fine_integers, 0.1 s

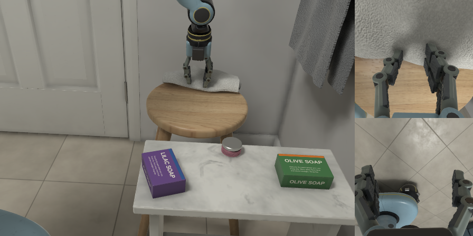R 628 -242 577, -1 0 -100, 0 -100 0, 104. L 23 780 476, -9 14 -99, 74 67 3, 36. Camera 645 97 955, -60 58 -56, 68 73 4
62823,-24233,57702,-31398,-15,109,10400,2292,77998,47618,-12151,-27407,-1352,3557

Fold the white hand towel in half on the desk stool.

62827,-24244,57689,-31398,-12,110,10400,4057,76094,47329,-12183,-27447,-1291,3562
